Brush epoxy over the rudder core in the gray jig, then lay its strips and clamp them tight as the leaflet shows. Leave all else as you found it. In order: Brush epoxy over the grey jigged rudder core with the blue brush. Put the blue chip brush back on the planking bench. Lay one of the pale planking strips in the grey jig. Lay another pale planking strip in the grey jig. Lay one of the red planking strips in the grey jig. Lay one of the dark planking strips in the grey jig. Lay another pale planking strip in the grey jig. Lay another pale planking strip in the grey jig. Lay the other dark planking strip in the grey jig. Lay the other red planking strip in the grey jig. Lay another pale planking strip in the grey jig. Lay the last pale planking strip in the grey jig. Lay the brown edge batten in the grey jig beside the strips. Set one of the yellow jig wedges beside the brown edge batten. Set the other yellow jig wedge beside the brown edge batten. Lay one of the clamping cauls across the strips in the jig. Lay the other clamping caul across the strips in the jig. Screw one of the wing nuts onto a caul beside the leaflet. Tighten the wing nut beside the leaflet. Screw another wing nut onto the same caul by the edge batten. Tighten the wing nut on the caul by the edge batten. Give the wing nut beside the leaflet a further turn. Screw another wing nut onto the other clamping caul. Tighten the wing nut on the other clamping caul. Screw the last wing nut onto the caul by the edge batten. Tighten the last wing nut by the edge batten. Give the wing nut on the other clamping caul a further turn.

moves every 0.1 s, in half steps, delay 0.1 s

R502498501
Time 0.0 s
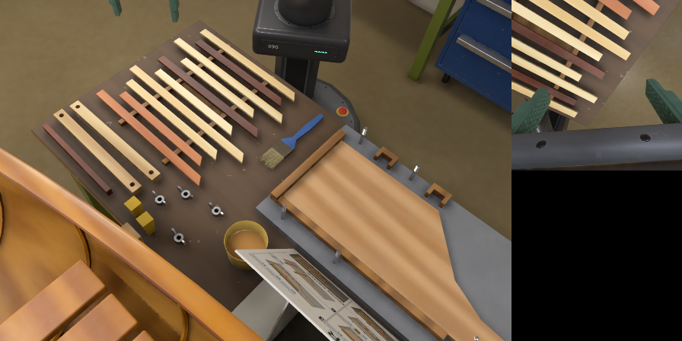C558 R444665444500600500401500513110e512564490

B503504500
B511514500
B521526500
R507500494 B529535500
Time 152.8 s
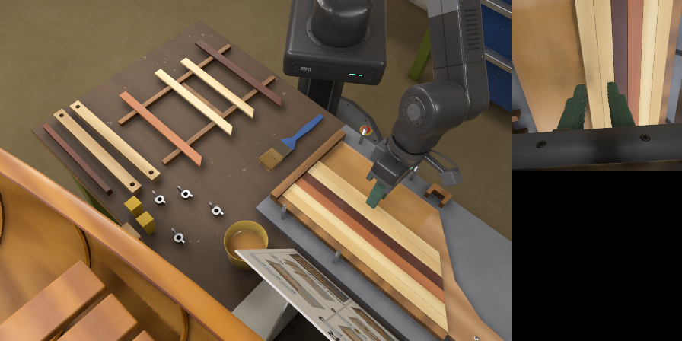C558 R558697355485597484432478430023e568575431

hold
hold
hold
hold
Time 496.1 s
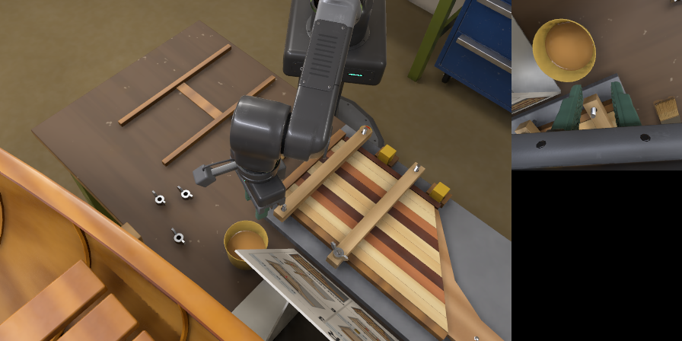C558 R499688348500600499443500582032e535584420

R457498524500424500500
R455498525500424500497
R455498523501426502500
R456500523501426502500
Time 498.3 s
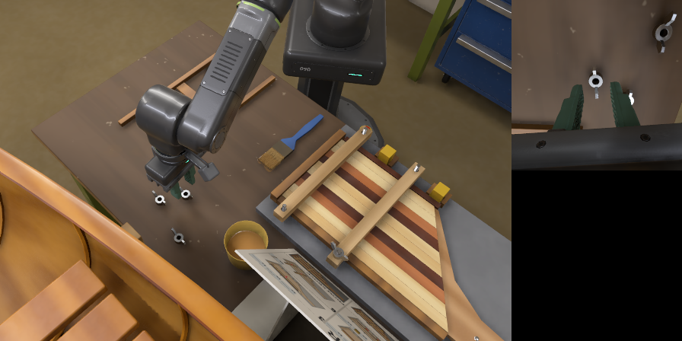C558 R465703364500600500441500419030e516591421

hold
R502498501
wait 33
R502506501
R502518501
R502530501
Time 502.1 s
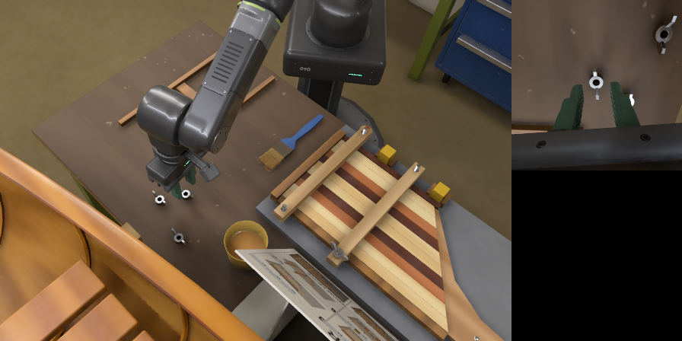C558 R466704364500600500441500419030e515592420

R502534501
R502524501
R501510502
R501500502
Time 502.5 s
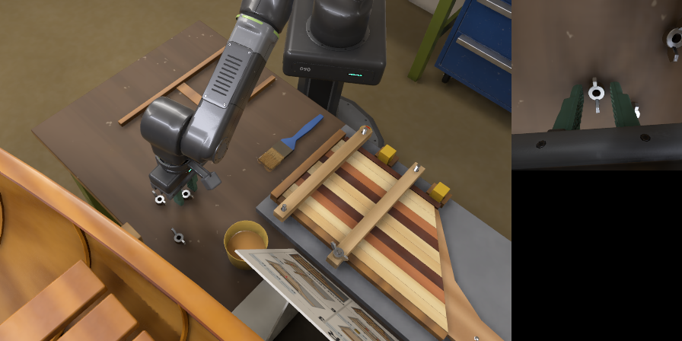C558 R466711364500600500441500419030e514594418

hold
R502498501498500501470
hold
hold
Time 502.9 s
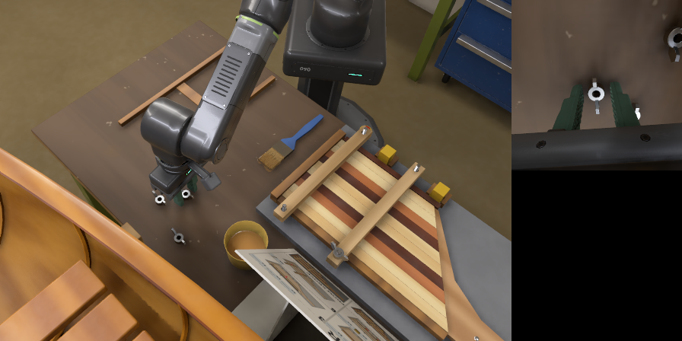C558 R466711364500600500441500419030e514594418

hold
hold
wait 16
R524484504
R547468505500496500500
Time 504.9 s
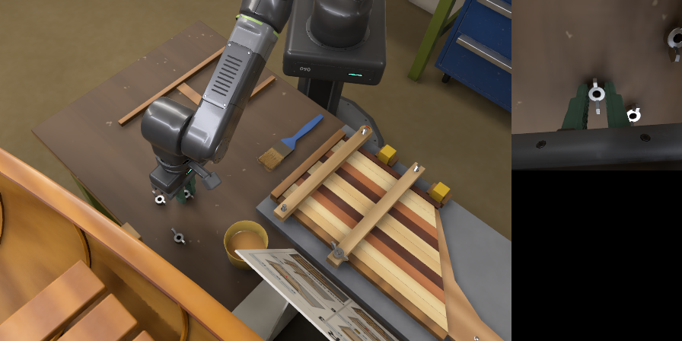C558 R466711364500600500441500419017e516593419

R571452507500478500500
R583444508502458499500
R588440509502444499500
R590444510500436500500
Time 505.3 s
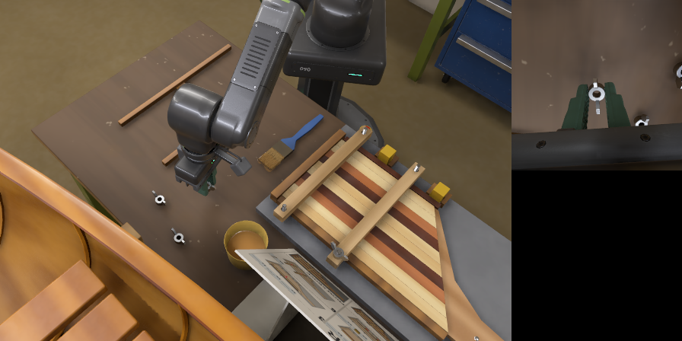C558 R482700365500600500460500408017e527582425

R593452512500432500500
R596460510500430500500
R600470509500430500500
R603480511500432500500
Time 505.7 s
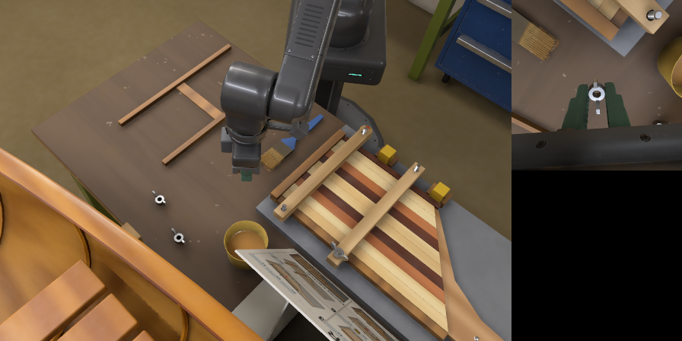C558 R502691367499600500511500401017e539574432

R603490511502432499500
R603496511501432498500
R605498510499432498500
R605500510499432498500
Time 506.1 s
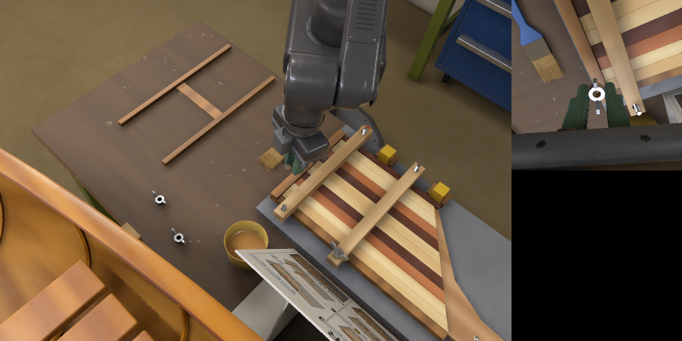C558 R525689369500600500559500420017e550570437

R605498510500432500500
R603500511500432500500
R603498511499432498500
R603498511501432498500
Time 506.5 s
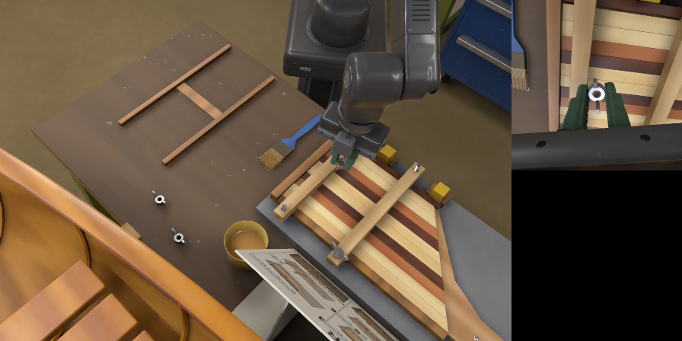C558 R548689371499600500592501460017e560569440

R603498511500432500500
R603500511500436500500
R594504511499454498500
R581508508499474498500
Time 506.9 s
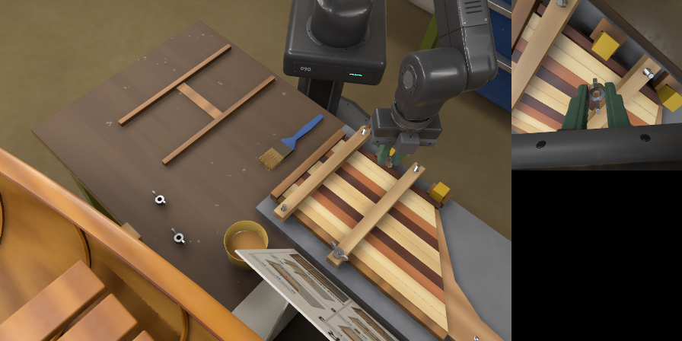C558 R570689373499600500600501508017e569569442

R558510507
R537508504
R515504502
hold
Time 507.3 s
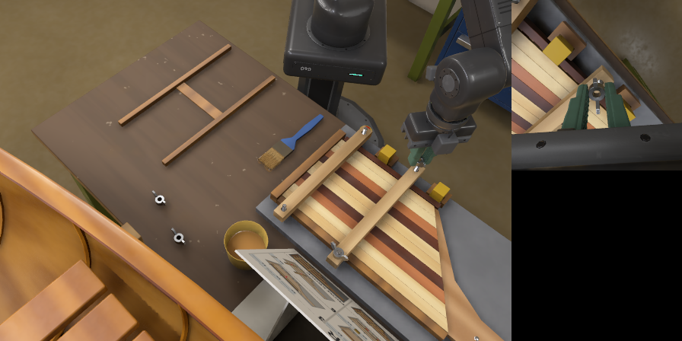C558 R582691374499600500599501515017e573570442

R499500502
hold
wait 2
R496498501
R494498502
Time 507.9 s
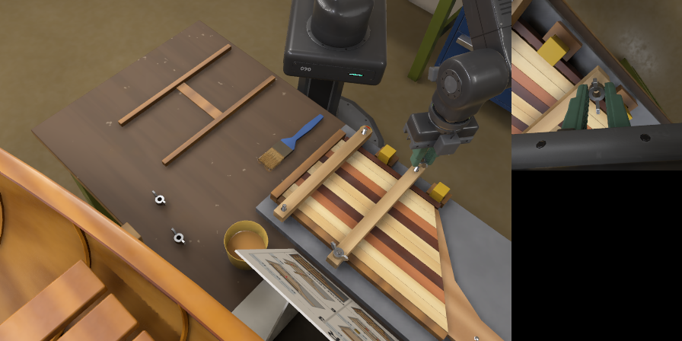C558 R582692374500600500599500515017e573570442

hold
hold
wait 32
R501502502
R501506502502502499500
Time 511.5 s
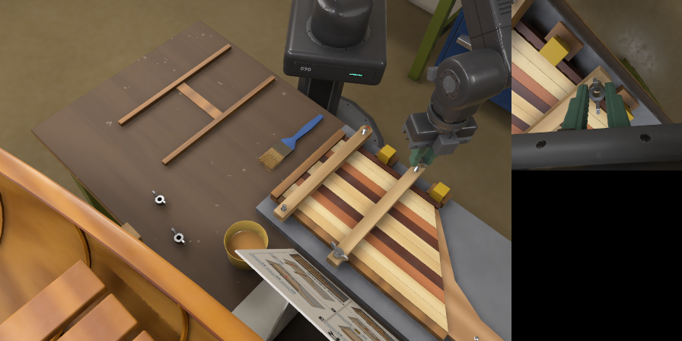C558 R581692374500600500599500515017e573570441

R499506502
R498506501
R499506502
R499508502
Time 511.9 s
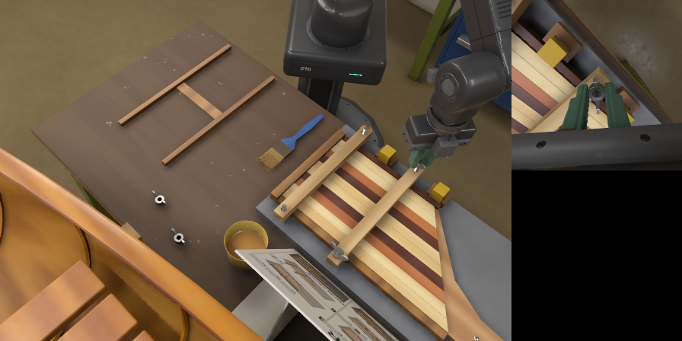C558 R581693374500600500599500514017e573570440

R499514502
R499518502
R498522501
R499522502
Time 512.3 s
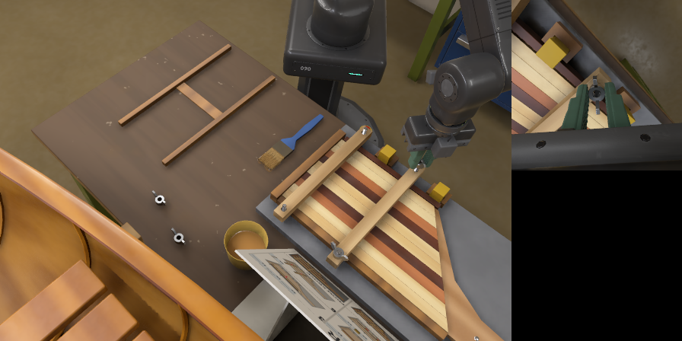C558 R581695374500600500599500514017e574571439

R499510504
hold
hold
hold
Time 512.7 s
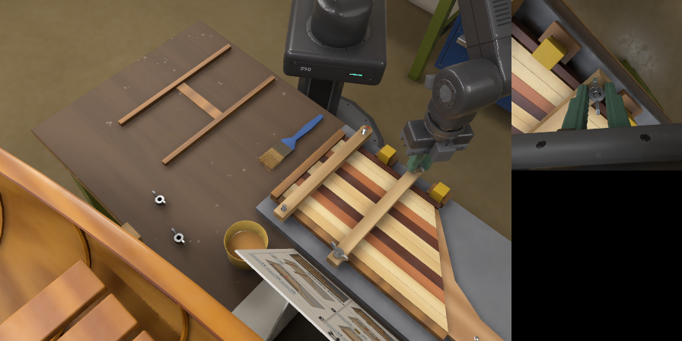C558 R581696374500600500599500514017e574571438

hold
hold
hold
hold
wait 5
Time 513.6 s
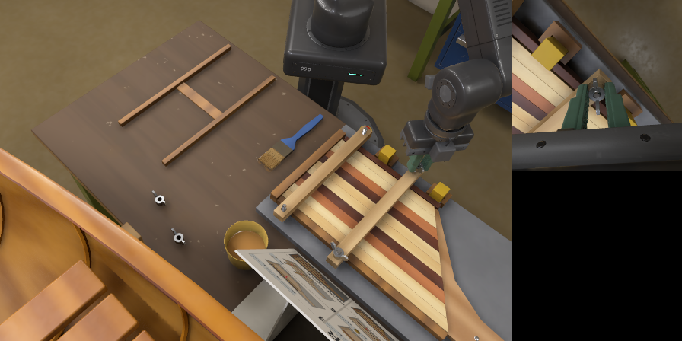C558 R581696374500600500599500514017e574571438

hold
hold
hold
hold
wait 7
